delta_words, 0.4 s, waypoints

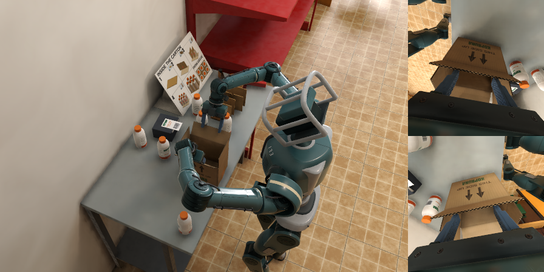R 19 1341 1134, -17 91 -39, 92 0 -39, 76. L -56 1341 954, 17 91 39, -92 0 39, 74. Base. Camera 2432, -1 78 63, 100 1 0

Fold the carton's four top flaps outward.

R left 7 up 22 near 15 tipaway 0 close 10 L right 5 up 20 away 14 tipaway 0 close 8 B500500500
